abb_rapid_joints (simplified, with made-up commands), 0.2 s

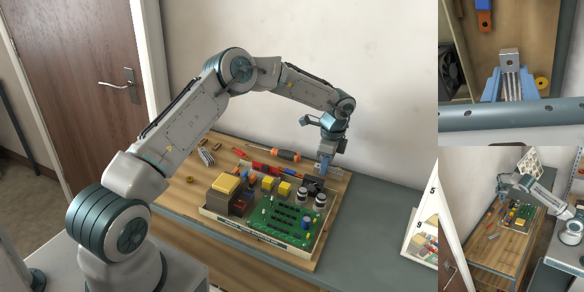R joints 1 62 -34 67 35 61 47, 677 -204 51, 0 0 -100, 100 9 1, 23. Torso joints 555. Base. Camera -158 -390 702, 67 47 -57, 56 -83 -2
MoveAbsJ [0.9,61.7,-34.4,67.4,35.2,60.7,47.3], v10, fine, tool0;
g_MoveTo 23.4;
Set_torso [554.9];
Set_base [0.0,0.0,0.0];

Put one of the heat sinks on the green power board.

MoveAbsJ [0.7,60.9,-34.5,68.3,35.0,60.6,47.1], v30, fine, tool0;
g_MoveTo 0.3;
